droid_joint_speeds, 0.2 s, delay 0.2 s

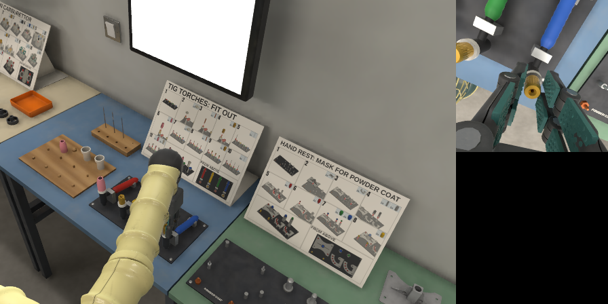R joints 168 76 15 117 -77 -87 19, 564 -518 118, -1 -1 -100, 19 -98 0, 23. Torso joints 552. Base. Camera 21 -1010 1026, 66 39 -64, 57 -81 10

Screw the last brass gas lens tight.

[-0.04, -0.02, 0.03, -0.01, 0.01, -0.02, -1.14, 0.80, 0.000, 0.000, 0.000, 0.00]
